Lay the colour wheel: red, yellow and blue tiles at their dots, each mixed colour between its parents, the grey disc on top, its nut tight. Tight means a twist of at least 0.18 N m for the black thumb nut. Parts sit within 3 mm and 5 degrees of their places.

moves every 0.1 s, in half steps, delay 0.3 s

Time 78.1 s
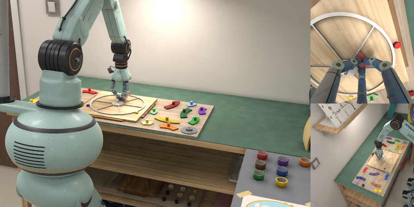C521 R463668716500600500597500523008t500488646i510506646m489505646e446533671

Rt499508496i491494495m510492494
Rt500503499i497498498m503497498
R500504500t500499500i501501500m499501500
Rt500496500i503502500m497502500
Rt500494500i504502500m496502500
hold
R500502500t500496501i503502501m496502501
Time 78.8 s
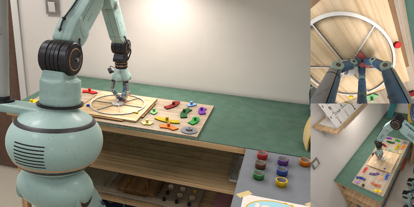C521 R463668716500600500597500523011t500487645i511506646m488506646e446533671

R500486500i503502501
R498468501t500497501i503502501m497502501
R490456507500502500500t500499501
R479456516m500501500
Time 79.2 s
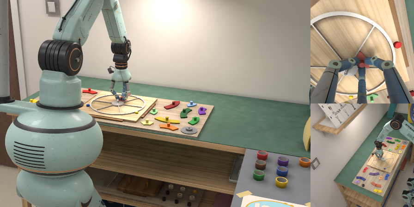C521 R463667716500600500597500523018t500483646i514508646m485508646e446533670

R461474532500506500500
R443492548500508500500
R430500560498510501500
R424502565500512500500
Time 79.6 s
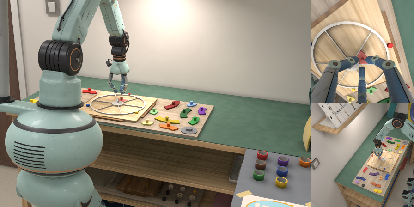C521 R458659720500600500598500520021t500482647i516509646m484509646e442529668

R422502566500512500500
R421502568500510500500
R421504568501510502500
R419506566501512502500
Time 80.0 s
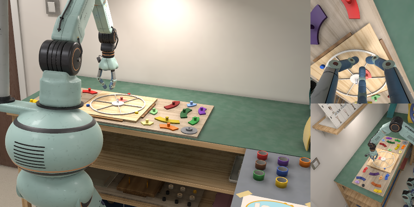C521 R442659734500600499599500512021t500482647i516509646m484509646e434534674

R426510561503512500500
R436514551503508500500
R455516537501506502500
R474516522
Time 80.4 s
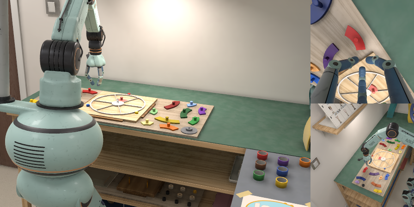C521 R425660749500600499600500503021t500482647i516509646m484509646e425543681

R490514510
R497510502
R500504500
hold
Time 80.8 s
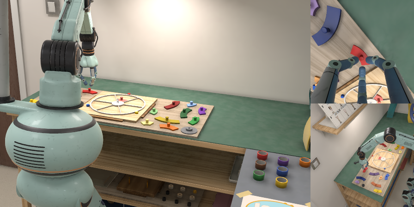C521 R418664754500600499600500501021t500482647i516509646m484509646e422550685

hold
R500510497
R501520494
R499526496
R499524498
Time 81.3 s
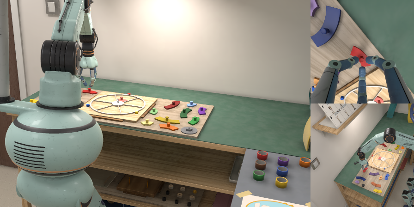C521 R418664754500600500600500501021t500482647i516509646m484509646e422550685

R500520500
R500512500
R500506500
hold
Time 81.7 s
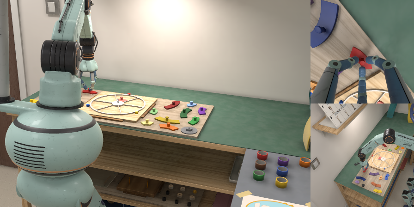C521 R418670754500600500600500501021t500482647i516509646m484509646e421553686

hold
Rt500506499i496498500m504498500
R500502500t500506500
Rt500505500i496498500m504498500
Rt500505500i501500500m504498500
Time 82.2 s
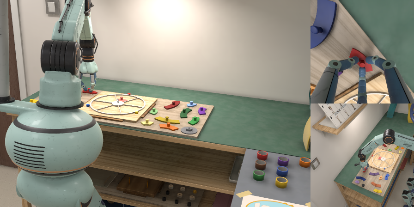C521 R418671754500600500600500501021t500482647i516509646m484509646e421554686

Rt500501499i499499499m501499499
R500500500t500505497i493495496m506496496
R500488500t500509495i487493493m511493493
R502474499t500507496i490494495m509494495
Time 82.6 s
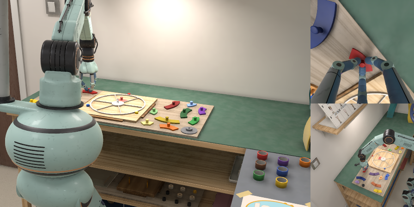C521 R418671754500600500600500501012t500488647i514508647m488508647e421554686

R512462493i491495496
R526454485t500506497
R551456471
R573464457499498498500
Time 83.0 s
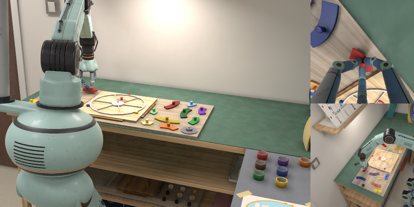C521 R419666753500600500600500501008t500489645i511506645m489506645e422550684

R592480446499496498500
R601494438500496500500t500508497i490495495m510495495
R609500435500496500500t500506497i492495496m509496496
R607500439497496500500t500507497i491495495m509495495
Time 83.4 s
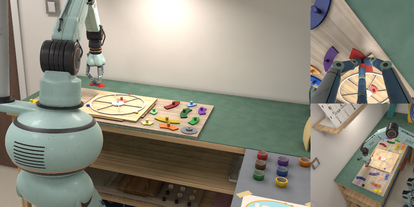C521 R434658744500600500600500502008t500489646i511506646m489506645e430539678

R598502444497496500500t500506497i492495495m509496495
R584506452499496498500t500507496i490494494m510495494
R559512465t500506497i492495495m508496496
R534516479t500507497i491495495m509495495
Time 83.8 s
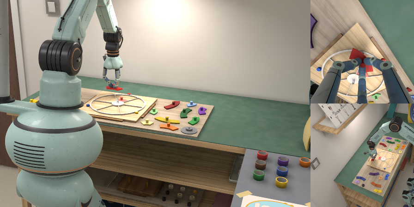C521 R459659729500600500600500506008t500489646i511506646m489506645e441533672

R514522489t500506497m508496496
R503524498
R500520500
R500514500
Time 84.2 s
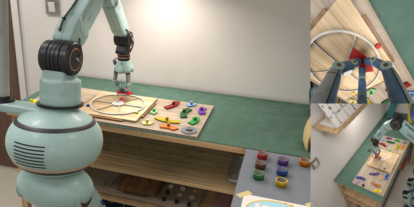C521 R466662725500600500600500506008t500489646i511506645m489506645e446534671

hold
hold
hold
R499506498
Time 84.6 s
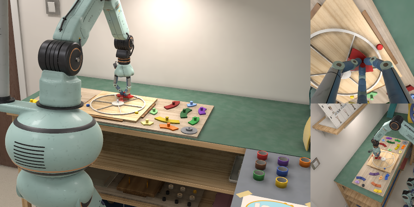C521 R466665725500600500600500506008t500489646i511506645m489506645e447536672

R498510497
R498512497
R499512498
R499510498
R499506496
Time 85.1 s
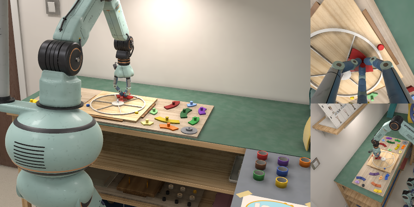C521 R466667724500600500600500506008t500489646i511506645m489506645e447537673

hold
Ri490494494m509495495
R499502498t500507496i489493493m510494494
Rt500508496i488492492m512493493
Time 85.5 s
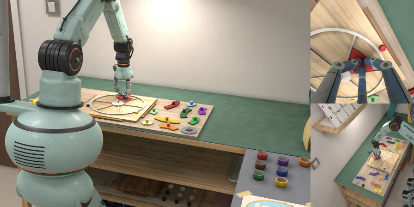C521 R465668724500600500600500506008t500490645i511507645m489506646e447537673

Rt500507497i490494494m510495495
R499504498t500502499i497498498m503498498
Rt500499500i501501500m499501500
Rt500496500i503502500m497502500
Rt500496500i503502500m497502500
hold
R500500500t500497501i502501501m497501501
R500486500t500497501i502501501
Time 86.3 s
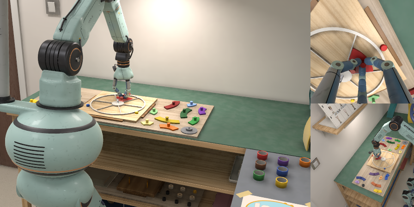C521 R465668723500600500600500506012t500488645i513508645m487508645e447537673

R502468499t500497501i502501501
R510456497t500497501i501500501
R525454496
R551472491t500498501m499501501
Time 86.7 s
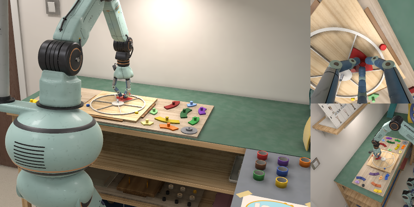C521 R466664723500600500600500506018t500484646i515509646m485508646e446535672

R576492488
R597500482
R606500480500502500500i501501500
R608500481
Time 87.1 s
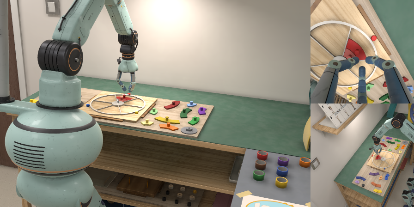C521 R479659721500600500600500506020t500482647i515509646m484509647e451532668

R611502481
R610502482
R608504481500502500500
R597510482
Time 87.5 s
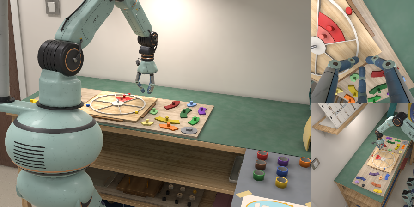C521 R500659717500600500600500505021t500482647i516509646m484509647e462537665

R584514484
R561518491
R538520494
R516514498
